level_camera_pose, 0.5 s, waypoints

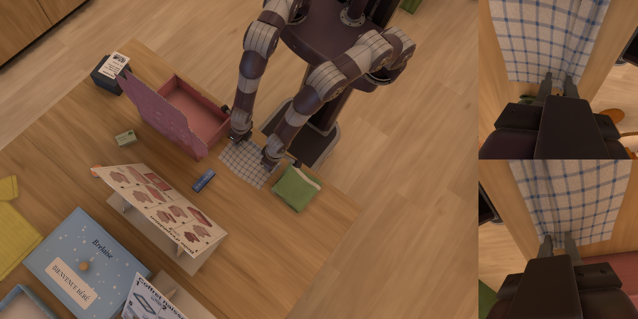R 50 1338 606, 0 100 1, -63 1 -77, 26. L 169 1337 503, 0 100 0, 63 0 78, 26. Base. Camera 1355, 3 93 37, 100 -4 0
R512835402500600501437501423026 L542834376500600500563500578026 B500500500

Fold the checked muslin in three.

R507835395500600500437500423029 L537834369500600500563500578029
